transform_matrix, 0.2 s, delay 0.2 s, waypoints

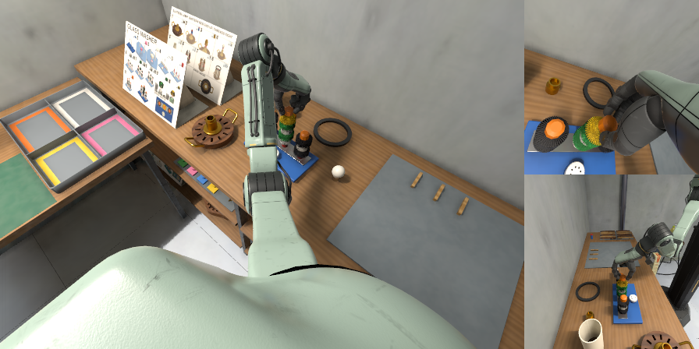R 625 414 212, 0 1 -100, 90 -44 -1, 26, tips 18 33 148, 31 78 149, 8 77 149, -13 50 69. Base. Camera 83 48 767, 42 38 -82, 67 -74 0
matrix: 0.443 0.896 -0.003 0.625 0.896 -0.443 0.011 0.414 0.008 -0.008 -1.000 0.212; gripper: 0.026; thumb: 0.018 0.033 0.148; index: 0.031 0.078 0.149; middle: 0.008 0.077 0.149; ring: -0.013 0.050 0.069
base: 0.000 0.000 0.000

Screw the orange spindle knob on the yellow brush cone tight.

matrix: 0.497 0.868 -0.003 0.626 0.868 -0.497 0.000 0.413 -0.001 -0.002 -1.000 0.213; gripper: 0.030; thumb: 0.019 0.031 0.149; index: 0.031 0.081 0.150; middle: 0.008 0.080 0.149
